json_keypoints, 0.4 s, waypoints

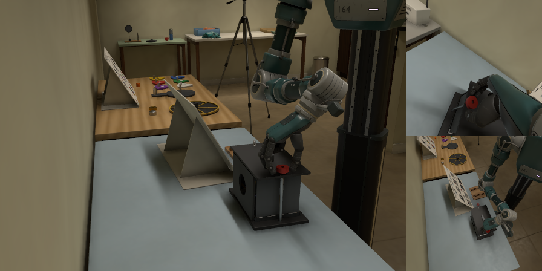R 385 -32 164, 1 0 -100, 70 -71 0, 36, tips 14 20 124, 24 71 125, 6 72 125, -10 40 63, -22 39 57. Base. Camera 1208 411 575, -72 -61 -33, -64 77 -2
{"arm": {"points": [384.4, -31.9, 283.7, 365.3, -12.1, 163.5, 404.8, -51.9, 163.8], "thumb": [14.5, 20.4, 124.5], "index": [23.7, 71.4, 124.9], "middle": [6.3, 71.6, 124.8], "ring": [-10.3, 40.4, 63.1], "little": [-21.6, 39.4, 57.0]}, "base": [0.0, 0.0, 0.000]}

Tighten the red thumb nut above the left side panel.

{"arm": {"points": [387.0, -34.0, 284.5, 360.0, -35.3, 164.3, 416.0, -33.0, 164.8], "thumb": [14.6, 20.1, 124.0], "index": [23.7, 71.7, 124.8], "ring": [-10.3, 40.4, 65.1], "little": [-21.6, 39.4, 58.9]}, "base": [0.0, 0.1, 0.000]}
